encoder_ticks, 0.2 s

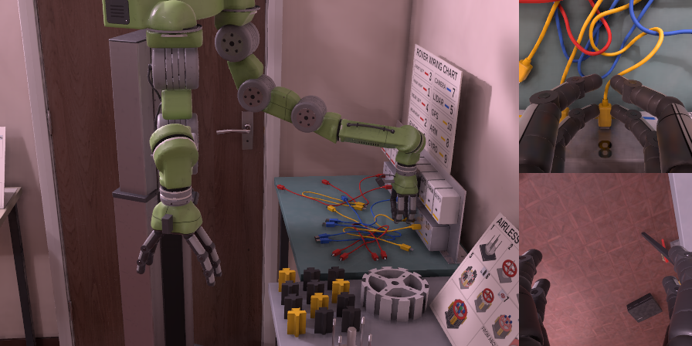R joints 63 5 75 39 105 165 38, 296 -618 265, 0 0 -100, 100 7 0, 126, tips 18 -74 147, 18 74 147, -18 74 147, -18 -74 147. L joints 6 22 38 26 33 -105 -37, 606 248 52, 0 0 -100, -43 90 0, 7, tips 18 12 146, 18 -11 147, -18 -13 147, -18 13 147. Torso joints 822. Base. Camera 847 -1629 918, -33 87 -37, 93 36 1
2764,2100,2899,2491,3240,3926,2478,126,18,-74,147,18,74,147,-18,74,147,-18,-74,147,2111,2297,2484,2346,2422,857,1624,7,18,12,146,18,-11,147,-18,-13,147,-18,13,147,822,0,0,2048

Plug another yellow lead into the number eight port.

2762,2100,2899,2491,3239,3926,2479,126,18,-74,147,18,74,147,-18,74,147,-18,-74,147,2113,2309,2473,2344,2415,869,1617,7,18,11,147,18,-11,147,-18,13,133,-18,-14,133,822,0,0,2048
